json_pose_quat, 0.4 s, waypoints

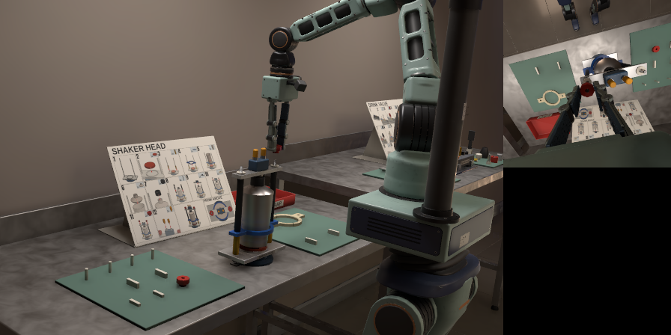R 477 -86 315, -1 0 -100, -2 100 0, 30. Base. Camera -506 1277 619, 60 -77 -22, -78 -63 7
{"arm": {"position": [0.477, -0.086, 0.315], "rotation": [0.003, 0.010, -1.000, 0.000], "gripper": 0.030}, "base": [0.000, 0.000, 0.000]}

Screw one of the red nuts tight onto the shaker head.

{"arm": {"position": [0.477, -0.086, 0.302], "rotation": [0.002, 0.011, -1.000, -0.001], "gripper": 0.025}}
